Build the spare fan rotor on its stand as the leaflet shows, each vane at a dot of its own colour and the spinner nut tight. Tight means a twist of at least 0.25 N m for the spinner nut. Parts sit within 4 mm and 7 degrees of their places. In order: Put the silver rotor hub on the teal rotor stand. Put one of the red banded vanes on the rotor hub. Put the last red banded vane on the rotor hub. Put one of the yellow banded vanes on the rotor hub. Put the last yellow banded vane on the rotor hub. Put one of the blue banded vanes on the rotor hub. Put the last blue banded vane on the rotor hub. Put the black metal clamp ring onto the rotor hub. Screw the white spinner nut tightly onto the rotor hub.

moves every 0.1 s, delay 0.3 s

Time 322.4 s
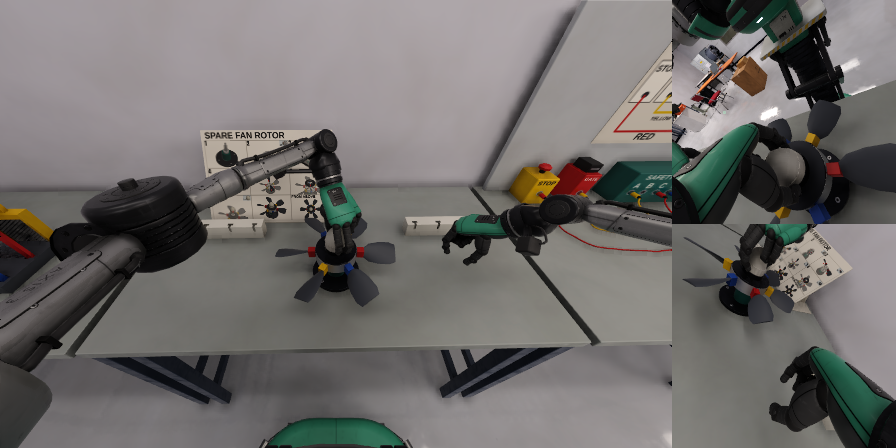C543 R577611338500600499429500570020t515523624i516571626m506544574r490540566l479539560e628535251 L501604343503600501456501590049t516485624i525421626m506421626r490457556l478458551e445549300 E500539

Lt499509500i500493500m500493500r500502503l500501503
Lt499507500i499494500r500502506
Lr500502506l501502506
Lr500500503
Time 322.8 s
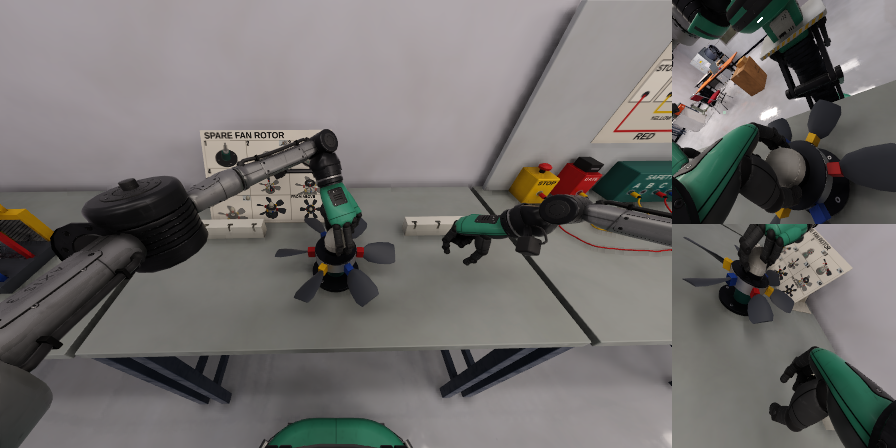C543 R577611338500600499429500570020t515523624i516571626m506544574r490540566l479539560e628535251 L501604343502600501456501590055t516488624i525418626m506418626r490458556l478458551e446549300 E500539

Lr500500502l500500503
Lr500500502l500500502
Lr500500502l500500502
Lr500500502
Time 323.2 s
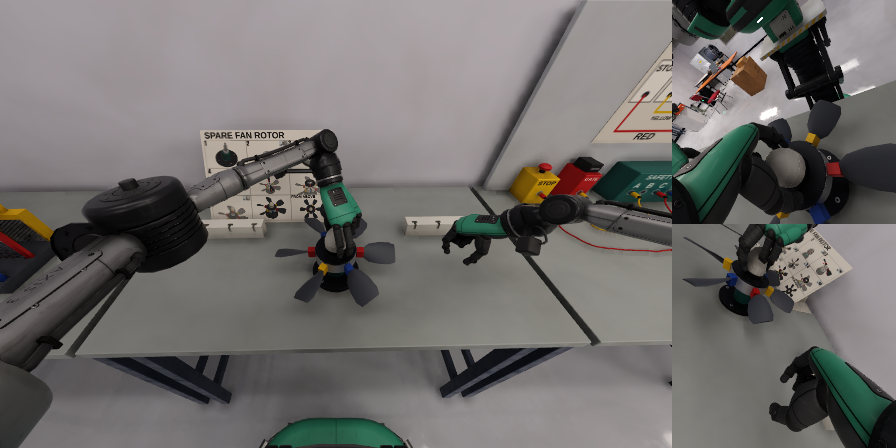C543 R577611338500600499429500570020t515523624i516571626m506544574r490540566l479539560e628535251 L501604343502600501456500590066t515494624i524413626m506413626r490460562l479461557e446549300 E500539

Lr500500502
L501499499500496501500
L502498498499488501500
L502499498499477501500
L500499498500466500500
L499499499500459500500e452506491
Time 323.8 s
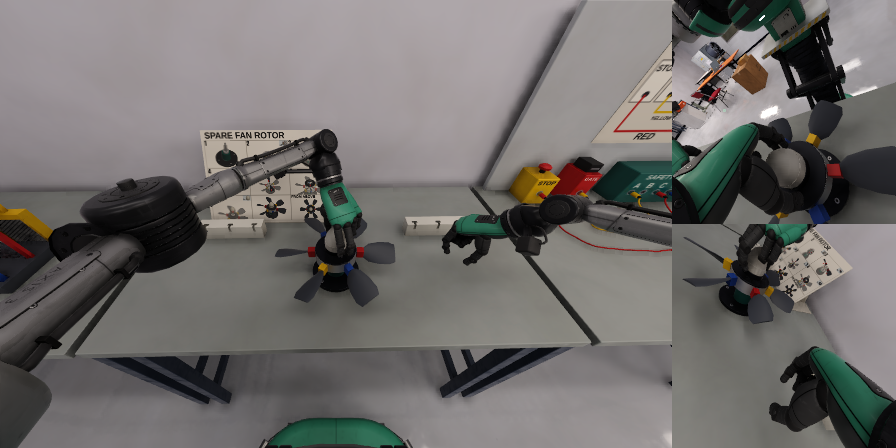C543 R577611338500600499429500570020t515523624i516571626m506544574r490540566l479539560e628535251 L501604342501600501452500588066t515494624i524413626m506413626r490460566l478461559e445549300 E500539

L499499500500457499500
L500500500500457499500
L500500499500457499500e459499485
L500499499500457499500
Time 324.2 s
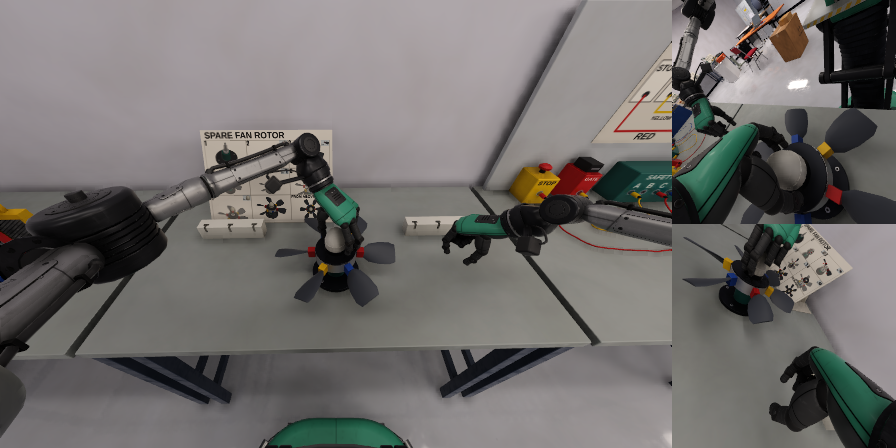C543 R577611338500600499429500570020t515523624i516571626m506544574r490540566l479539560e628535251 L502604342500600500417500555066t515494624i524413626m506413626r490460566l478461559e431552297 E500539

L500499499500457499500
L500499500500458499500
L501500500500458500500
L501500500500457500500e490487496
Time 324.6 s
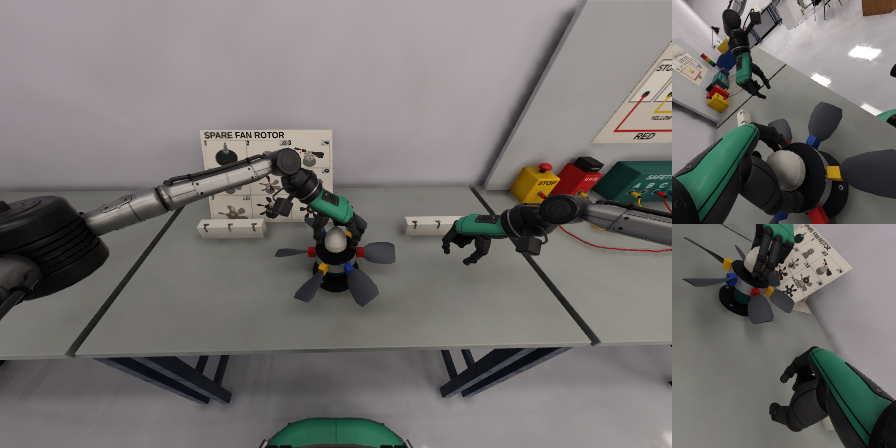C543 R577611338500600499429500570020t515523624i516571626m506544574r490540566l479539560e628535251 L501604342500600500400500497066t515494624i524413626m506413626r490460566l478461559e415551292 E500539

L501500499500457500500
L500499500500457500500
L500499500500457500500
L500499500500457500500
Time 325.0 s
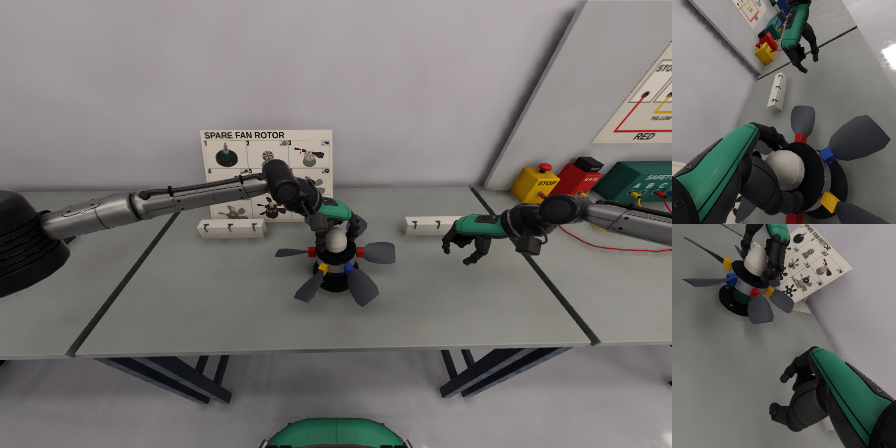C543 R577611338500600499429500570020t515523624i516571626m506544574r490540566l479539560e628535251 L502604342499600500415500447066t515494624i524413626m506413626r490460566l478461559e408547288 E500539

L500500500500457500500e523504512
L501500500500457501500
L501500500500456501500
L500500500500456501500
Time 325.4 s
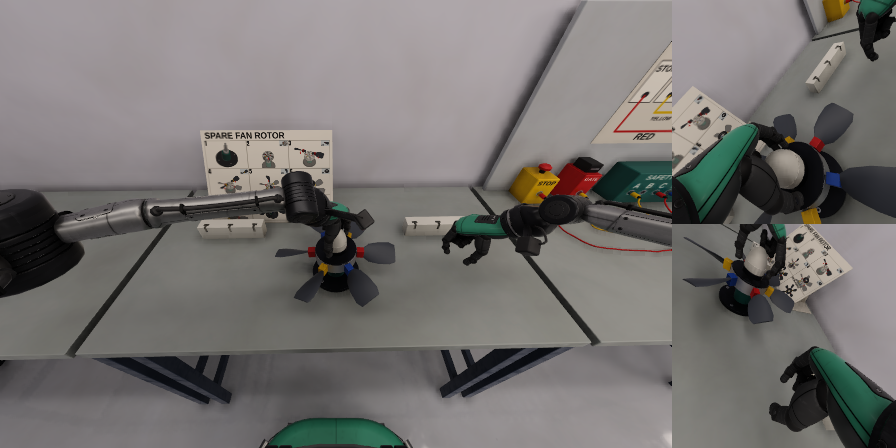C543 R577611338500600499429501570020t515523624i516571626m506544574r490540566l479539560e628535251 L501604342501600500468500405066t515494624i524413626m506413626r490460566l478461559e411548290 E500539

L500500500499457501500e539506511
L500500499499457501500
L500500499499457501500e540501508
L500501498499462502500e536490508
